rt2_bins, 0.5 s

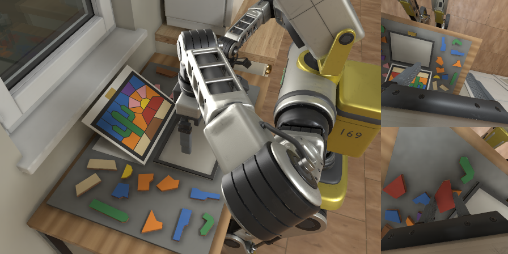R 305 -205 62, 0 0 -100, -70 71 0, 40. L 269 211 330, 0 0 -100, 0 100 0, 110. Base. Camera 132 637 839, 22 -63 -75, -94 -33 0

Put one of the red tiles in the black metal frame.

0 135 160 131 128 126 54 168 128 128 128 128 128 128 0 128 128 128
